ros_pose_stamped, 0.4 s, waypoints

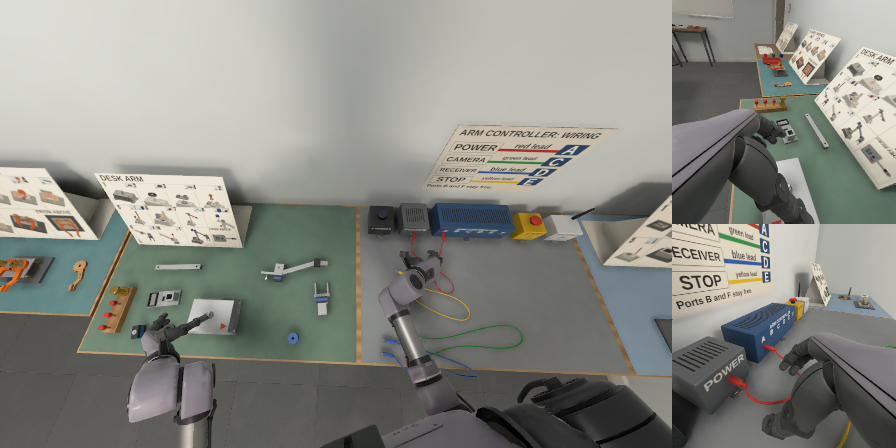R 350 -376 878, 54 -18 -82, -22 -97 7, 65, tips 15 9 125, 24 87 126, 5 90 125, -11 40 66, -27 38 59. L 367 370 993, 54 -29 -79, -28 -95 15, 96, tips 15 12 123, 26 -105 124, 5 -106 125, -16 -106 122, -40 -102 103. Base. Head -18 65. Camera 218 -19 1656, 40 -13 -91, -31 -95 0
right_pose: {position: {x: 0.3497, y: -0.3758, z: 0.8778}, orientation: {x: 0.949, y: -0.096, z: 0.292, w: 0.065}}
right_gripper: {position: 0.0648}
right_thumb: {thumb_x: 0.0153, thumb_y: 0.0086, thumb_z: 0.1247}
right_index: {index_x: 0.0241, index_y: 0.0869, index_z: 0.1256}
right_middle: {middle_x: 0.0050, middle_y: 0.0900, middle_z: 0.1251}
right_ring: {ring_x: -0.0113, ring_y: 0.0401, ring_z: 0.0657}
right_little: {little_x: -0.0271, little_y: 0.0377, little_z: 0.0590}
left_pose: {position: {x: 0.3674, y: 0.3698, z: 0.9931}, orientation: {x: 0.940, y: -0.115, z: 0.301, w: 0.115}}
left_gripper: {position: 0.0960}
left_thumb: {thumb_x: 0.0150, thumb_y: 0.0120, thumb_z: 0.1231}
left_index: {index_x: 0.0259, index_y: -0.1054, index_z: 0.1244}
left_middle: {middle_x: 0.0050, middle_y: -0.1062, middle_z: 0.1253}
left_ring: {ring_x: -0.0161, ring_y: -0.1063, ring_z: 0.1217}
left_little: {little_x: -0.0397, little_y: -0.1020, little_z: 0.1032}
base: {forward: 0.0000, left: 0.0000, turn_left: 0.000}
head: {pan: -0.314, tilt: 1.135}

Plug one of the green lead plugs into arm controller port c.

right_pose: {position: {x: 0.3159, y: -0.3580, z: 0.8737}, orientation: {x: 0.946, y: 0.137, z: 0.266, w: 0.124}}
right_gripper: {position: 0.0349}
right_thumb: {thumb_x: 0.0153, thumb_y: 0.0236, thumb_z: 0.1247}
right_index: {index_x: 0.0225, index_y: 0.0689, index_z: 0.1256}
right_middle: {middle_x: 0.0050, middle_y: 0.0721, middle_z: 0.1252}
right_ring: {ring_x: -0.0116, ring_y: 0.0406, ring_z: 0.0649}
right_little: {little_x: -0.0274, little_y: 0.0379, little_z: 0.0589}
left_thumb: {thumb_x: 0.0150, thumb_y: 0.0119, thumb_z: 0.1231}
